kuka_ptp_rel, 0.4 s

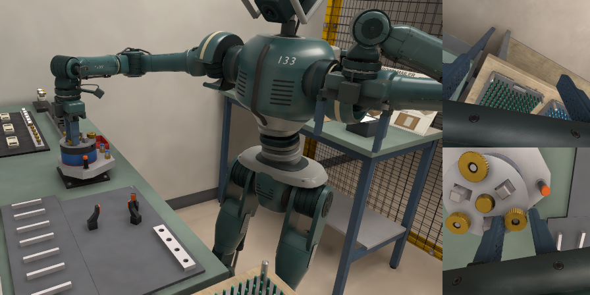R joints 62 71 -58 94 -98 96 -152, 446 -433 134, 0 0 -100, 14 99 0, 32. L joints 131 80 -94 137 -58 108 -118, 253 291 302, 0 0 -100, 0 100 0, 110. Torso joints 474. Base. Camera 934 519 536, -72 -58 -38, -64 76 6

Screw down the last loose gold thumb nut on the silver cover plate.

R: PTP_REL {A1 -0.68, A2 0.18, A3 0.47, A4 0.23, A5 -0.20, A6 -0.14, A7 24.78}
R: GRIP(0.0)
L: PTP_REL {A1 -0.15, A2 0.20, A3 -0.11, A4 0.26, A5 -0.24, A6 -0.17, A7 -0.03}
SET_torso({t1 1.8})
